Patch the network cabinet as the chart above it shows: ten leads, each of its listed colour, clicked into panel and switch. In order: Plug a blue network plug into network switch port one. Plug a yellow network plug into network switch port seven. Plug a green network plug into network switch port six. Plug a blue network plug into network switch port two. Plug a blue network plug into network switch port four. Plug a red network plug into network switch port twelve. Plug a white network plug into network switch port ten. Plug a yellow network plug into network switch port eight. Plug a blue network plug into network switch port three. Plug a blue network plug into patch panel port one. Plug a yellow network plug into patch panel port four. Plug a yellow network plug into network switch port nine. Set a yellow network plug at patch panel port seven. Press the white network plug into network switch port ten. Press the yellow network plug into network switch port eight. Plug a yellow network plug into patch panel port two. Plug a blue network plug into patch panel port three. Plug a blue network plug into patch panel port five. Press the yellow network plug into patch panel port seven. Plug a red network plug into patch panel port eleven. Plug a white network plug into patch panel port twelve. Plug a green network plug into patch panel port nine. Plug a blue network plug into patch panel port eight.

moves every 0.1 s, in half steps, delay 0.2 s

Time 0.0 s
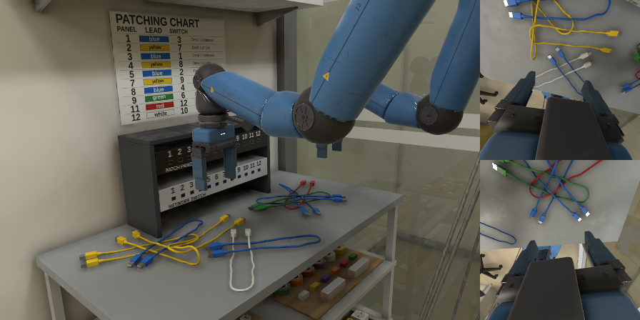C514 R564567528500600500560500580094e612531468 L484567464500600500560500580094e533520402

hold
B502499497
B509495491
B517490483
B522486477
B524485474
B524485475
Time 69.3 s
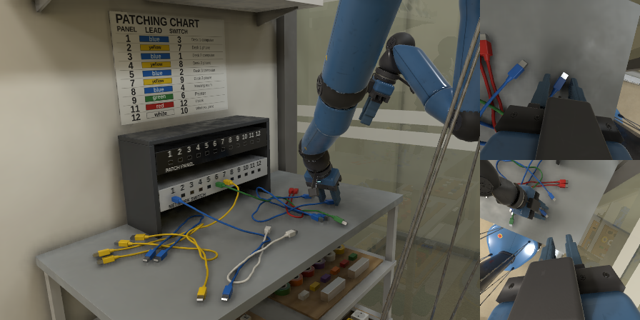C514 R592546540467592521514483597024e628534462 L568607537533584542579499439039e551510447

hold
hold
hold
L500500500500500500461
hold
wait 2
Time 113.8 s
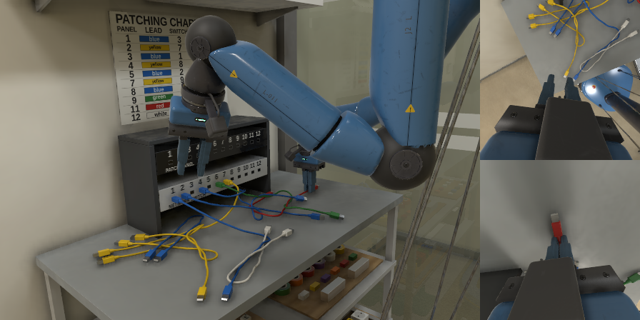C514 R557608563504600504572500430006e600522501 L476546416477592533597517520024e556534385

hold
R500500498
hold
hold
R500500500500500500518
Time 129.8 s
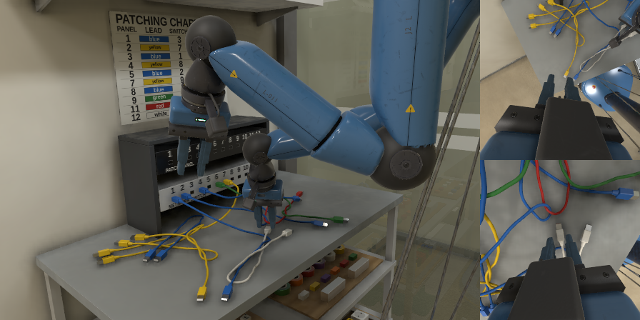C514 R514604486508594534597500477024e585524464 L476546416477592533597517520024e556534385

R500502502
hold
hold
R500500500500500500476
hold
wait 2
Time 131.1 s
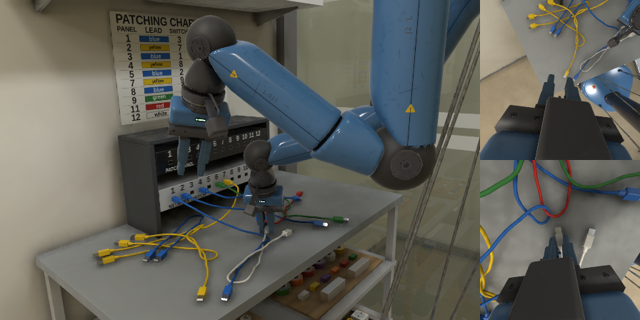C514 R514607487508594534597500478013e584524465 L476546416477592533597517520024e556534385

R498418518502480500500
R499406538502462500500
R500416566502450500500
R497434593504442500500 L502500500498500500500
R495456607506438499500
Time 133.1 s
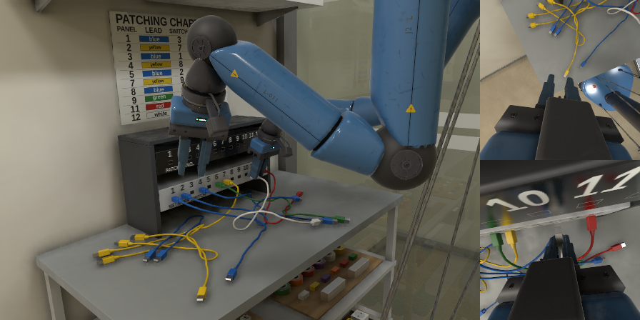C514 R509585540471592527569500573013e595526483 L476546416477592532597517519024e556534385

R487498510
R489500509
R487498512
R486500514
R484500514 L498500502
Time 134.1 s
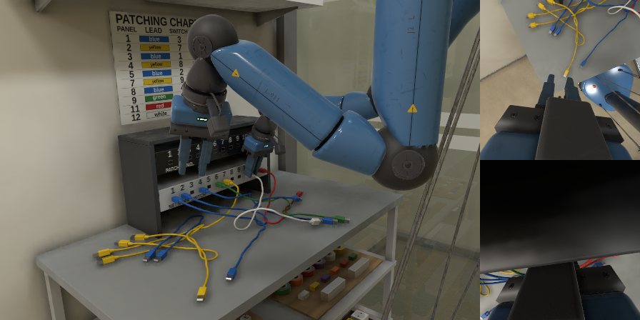C514 R505585543472592526569500573013e589522487 L477546416477592532597517519024e556534385

R502500498
hold
hold
R500500498
hold
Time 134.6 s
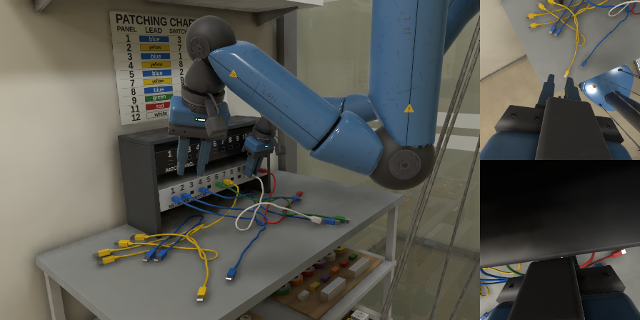C514 R505585543471592527569500573013e590523486 L476546416477592532597517519024e556534385

hold
hold
hold
hold
hold
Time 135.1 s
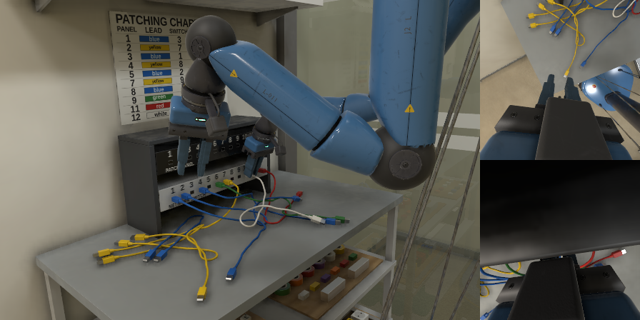C514 R505585543471592527569500573013e590523486 L476546416477592532597517519024e556534385

hold
hold
hold
R502500498500500500514
R502500498500500500510
hold
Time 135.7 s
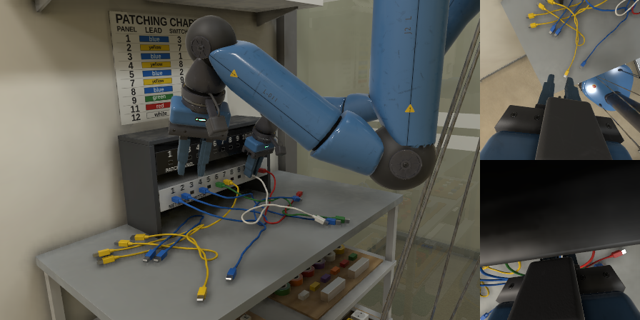C514 R505585543471592527569500573013e590524486 L476546416477592532597517519024e556534385

hold
hold
hold
R504490498 L497502506502498498500
R513470490 L493510523503492496500
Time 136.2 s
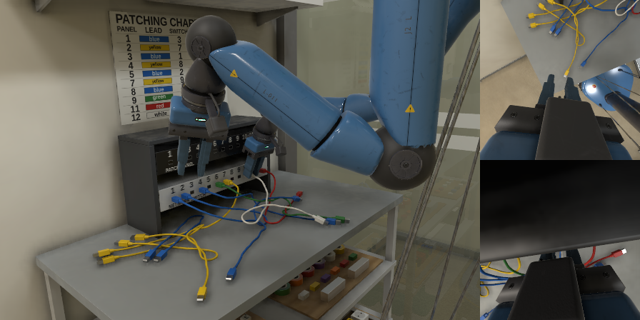C514 R505585543471592527569500573023e590524486 L476546416477592532597517519024e556534385

R531454486500498498500 L485524542505484491500
R563448488502490498500 L475544563507476487500
R590450493502484496500 L469556576510468483500
R600454496503482494500 L467560580514462478500
R604454498503480496500 L467562580517458476500
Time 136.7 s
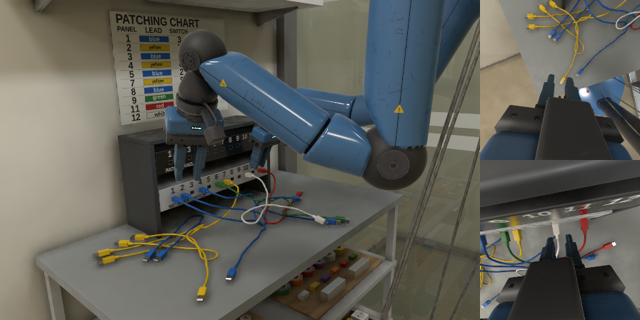C514 R515575540471592527565499576023e602529481 L471554427480592533594508534024e550534386

R606458497505476495500 L467564580521454477500
R610458497505474493500 L465566579522454479500
R613456499505474493500 L469566578524454481500
R611456501507476493500 L469566578524456483500
R611456501507476495500 L467566578525458487500
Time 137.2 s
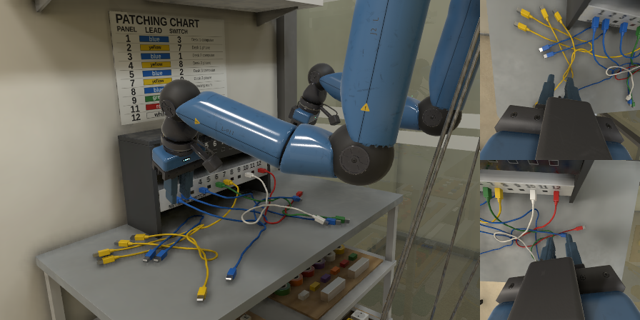C514 R545562539469592524546492588023e619534472 L462572450485590542571480568024e541533391

R609458501507474495500 L465564575523462491500
R609458499507476495500 L470560566519470494500
R607460499507480495500 L476552553514480496500
R603464502506482497500 L484540536506490499500
R591474503504486498500 L490526521
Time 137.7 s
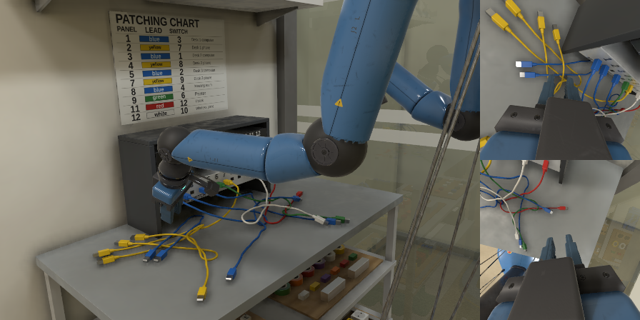C514 R575549539467591523524484596023e628535463 L454590470479582553541459581024e533531398

R563490503500492496500
R532500502498496496500 L498502500
R512502503
R504500502500500498500
hold
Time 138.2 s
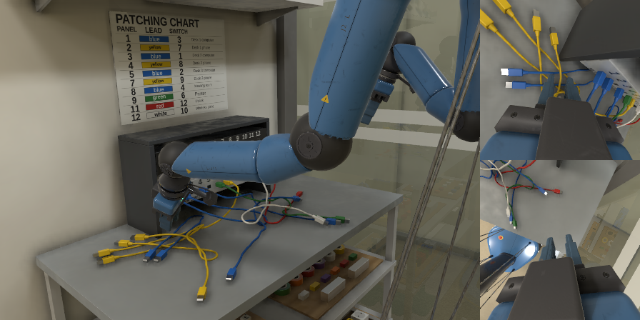C514 R592545539466592522515483597023e628534461 L452595474477581553539458582024e531530400

R500500500
L502504502500498500490
L507516509496494500500
L510526517492490501500
L508528519494492501500
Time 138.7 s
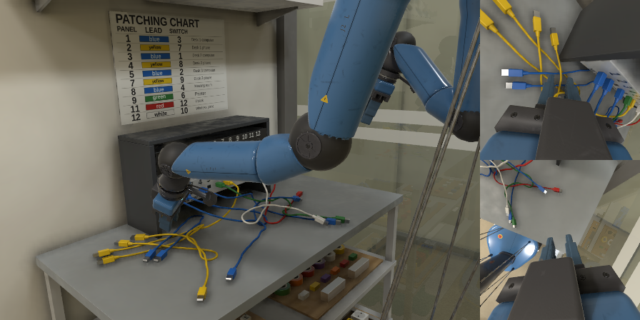C514 R592545539467592522515482597023e628534461 L452596474476582553538458582024e531530401

L504526516496494500500
L497522510
L495520511
L495516509
L497512506
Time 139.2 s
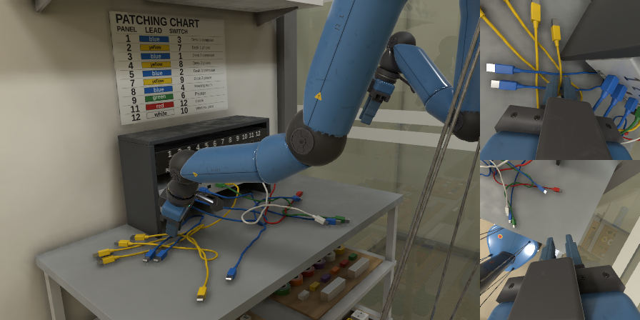C514 R592545539467592521515483597023e628534461 L453604479473584548534462586014e529529405

L498506504
L498500502
hold
hold
L500500500500500500486
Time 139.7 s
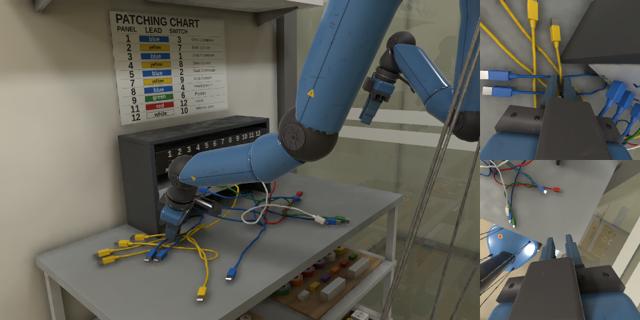C514 R592545539467592521515483597023e628534461 L453605480473584548534462586014e527528406

hold
hold
hold
hold
hold
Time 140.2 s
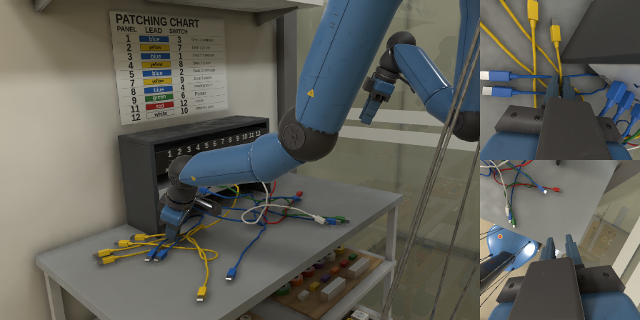C514 R592545539467592522515483597023e628534461 L453605480473584548534462586004e527528406

hold
hold
L501476488500494500500
L501454474500484500500
L502452469498476500500
L504458469500470498500
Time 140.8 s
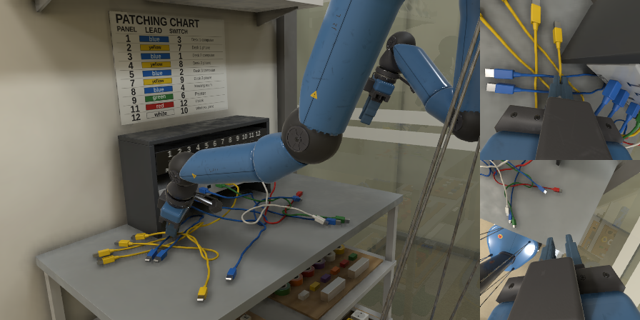C514 R592545539467592521515483597023e628534461 L453601478471584546529462588004e531530403

L503474473500464498500
L503492477500462498500
L506498481500464498500
L504498481500464498500
L504496481500462498500
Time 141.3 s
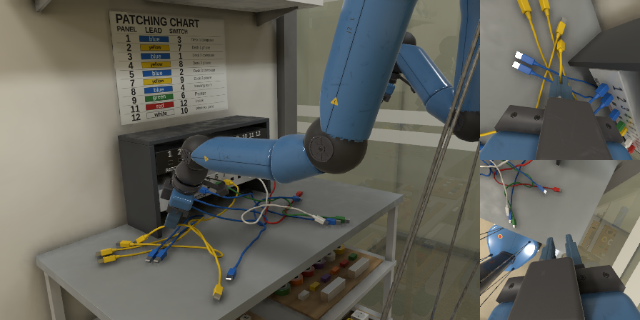C514 R592545539467592522515483597023e628534461 L454595470459585534498462592004e538532399

L506498479500462498500
L506498479500462498500
L506496481502462498500
L506498483502464496500
L509500487502464496500
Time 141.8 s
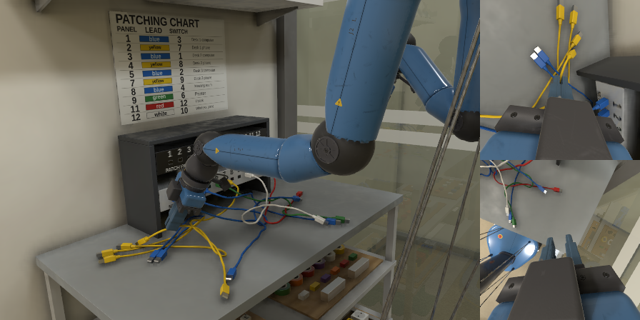C514 R592545539467592522515483597023e628534461 L455594465451585518464462585004e540532399

L509502489502464496500
L511502491502464496500
L511502491502464498500
L509502491502464498500
L509504493504464498500
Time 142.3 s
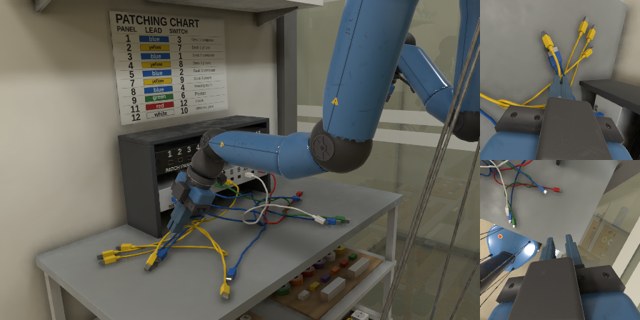C514 R592545539467592522515483597023e628534461 L458594462451587502436462567004e539532401

L511504493506464497500
L511510491505466495500
L509518491507474493500
L504526498511492495500
L498532502511508495500
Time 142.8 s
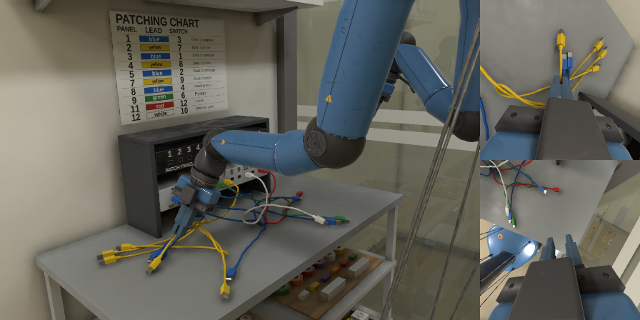C514 R592545539467592521515483597023e628534461 L460598459456589492416462540004e537531404

L498522502508510497500
hold
hold
hold
hold
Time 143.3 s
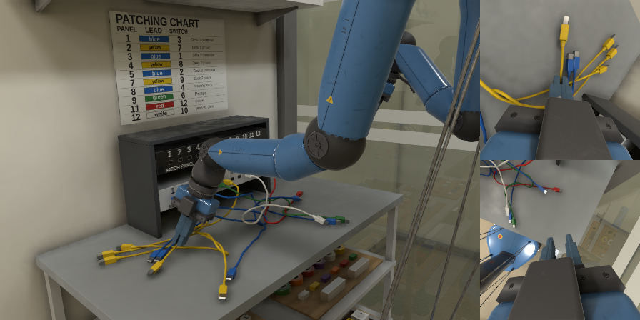C514 R592545539467592522515482597023e628534461 L460602460457590498418462542004e537531403

hold
L502500498505496507500
L503498496508492515500
L507498495508490519500
L505498495509488521500
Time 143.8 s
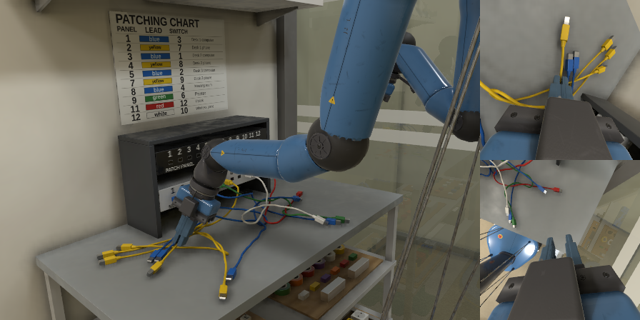C514 R592545539467592521515483597023e628534461 L460602459452588500419456539004e540532401

L505500495509490521500
L506498497509490521500
L503498496509488521500
L503500496507488521500
L505500495507490521500
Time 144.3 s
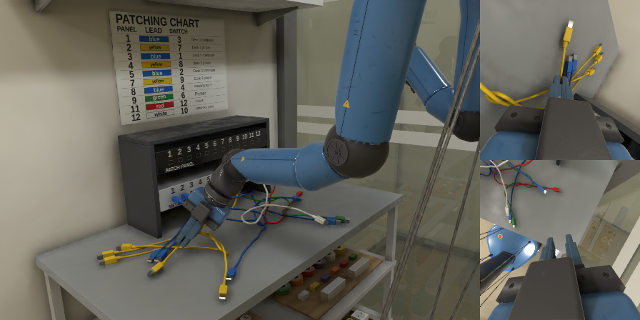C514 R592545539467592521515483597023e628534461 L462601458434575500427436524004e545533396

L505498495507490521500
L506498497506490517500
L506500497504492516500
hold
L500500498500498502500
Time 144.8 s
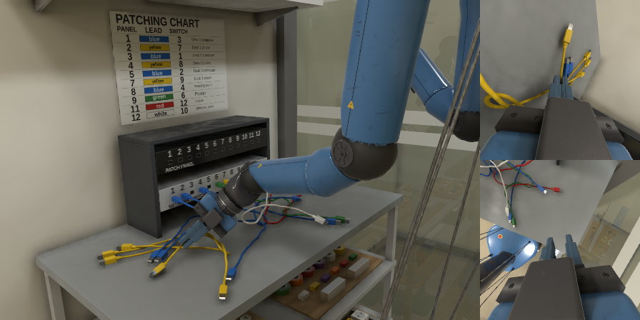C514 R592545539467592522515483597023e628534461 L463601457422563497438423515004e547534396

hold
hold
hold
hold
L500500500500500500520
hold
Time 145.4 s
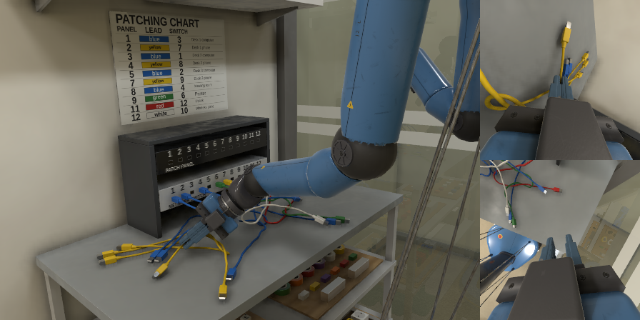C514 R592545539467592522515483597023e628534461 L463601457422563497438423515004e547534396

hold
hold
hold
hold
L510490499
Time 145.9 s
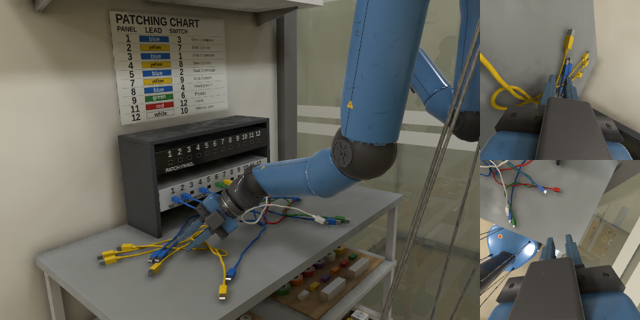C514 R592545539467592522515483597023e628534461 L463601457422563497438423515024e547534396

L528476501
L522454501499502488500
L494428501494508466500
L472414501492510449500
L459414507491512441500
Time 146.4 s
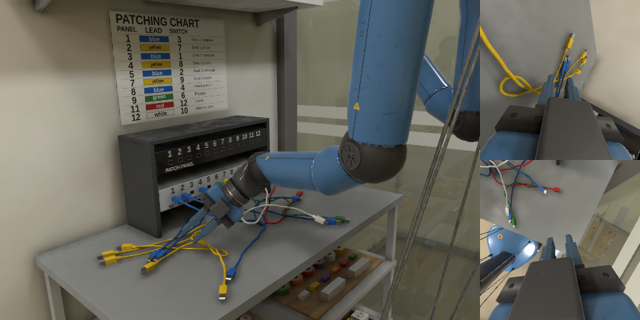C514 R592545539467592522515483597023e628534461 L465589457434575498426435519024e549534392

L448440506491514439500
L440478503490514437500
L447518498489510443500
L467552494490508453500
L485570492493506463500
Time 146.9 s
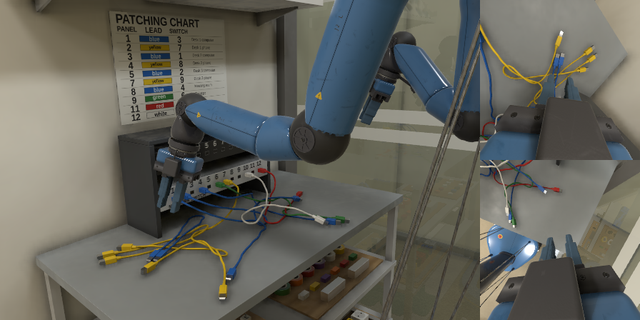C514 R592545539467592521515483597023e628534461 L452583458483598494407486533024e526527409

L493558493498502480500
L497538494499500494500
L502518496
hold
L500500500
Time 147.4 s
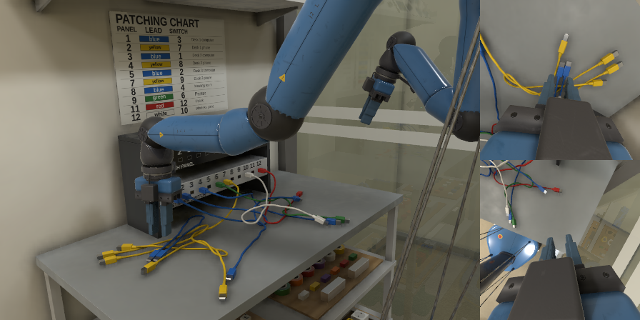C514 R592545539467592522515482597023e628534461 L450595457497600492406500535024e515521414

hold
L497502494
L487506471500506500500
L475514445502510500500
L468526421504516498500
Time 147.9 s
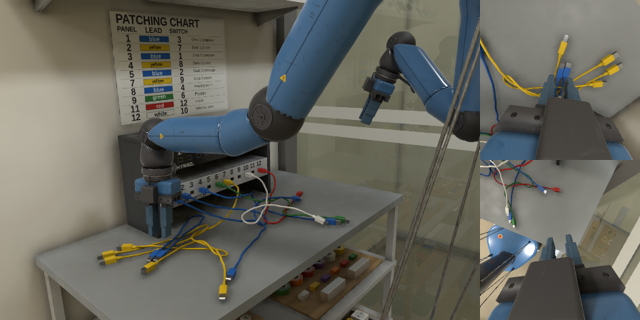C514 R592545539467592521515483597023e628534461 L448596452496600492407500537024e515521413

L467534413504518498500
L476538436504514500500
L490540465502508500500
L496536486
L500528500
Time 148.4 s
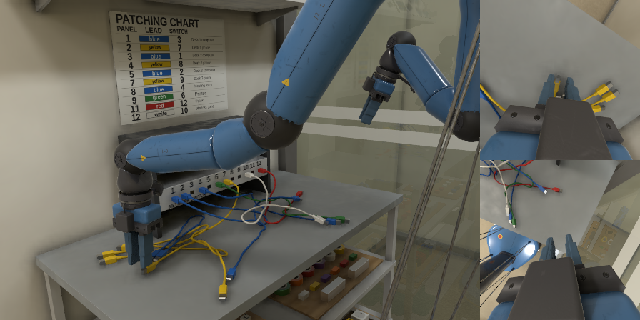C514 R592545539467592522515482597023e628534461 L442605436498600496412500548024e512522405

L500516502
hold
hold
L502498498500500500476
hold
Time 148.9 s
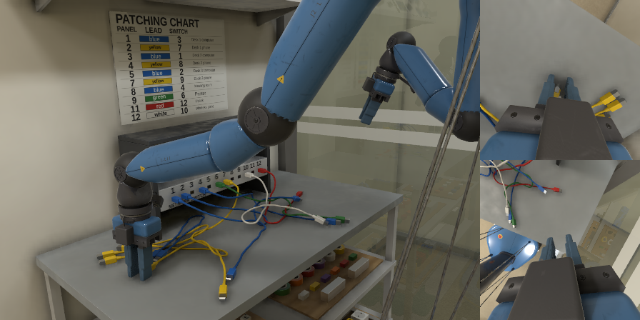C514 R592545539467592521515483597023e628534461 L442609436497600496412500548024e511521406

L500500500
hold
hold
hold
L500500498
hold
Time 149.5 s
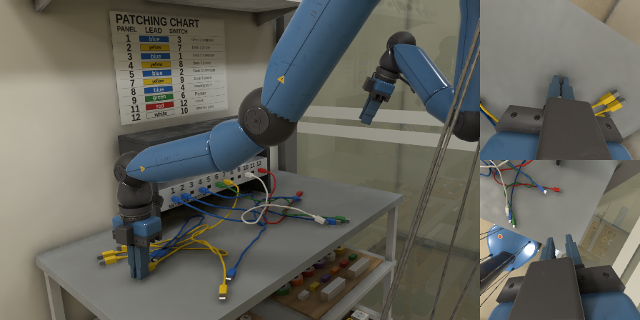C514 R592545539467592521515483597023e628534461 L442609436497600496412500548007e511521406

L500486500
L502460500
L513444510501514506500
L532438528504534514500
R493498491500500502500 L545442539506546519500
